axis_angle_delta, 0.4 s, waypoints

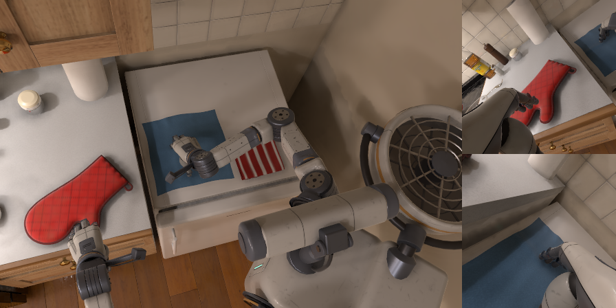R 452 -175 14, 2 0 -100, 86 -51 2, 96, tips 16 -10 123, 21 103 125, 4 104 125, -13 104 122, -28 102 103. L 472 191 182, 0 0 -100, -82 57 0, 96, tips 15 12 123, 21 -106 124, 4 -106 125, -13 -107 122, -28 -104 102. Camera 228 232 1252, 7 -38 -92, -86 -48 14

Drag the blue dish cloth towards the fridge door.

right position: -0.8 0.6 -0.4; rotation: 0.23 0.96 0.16 0.7; gripper: 9.3; thumb: 0.0 0.4 0.1; index: 0.0 0.0 0.0; middle: -0.1 -0.3 0.1; ring: 0.0 0.1 0.0; little: 0.0 0.1 0.0
left position: 0.0 0.0 0.0
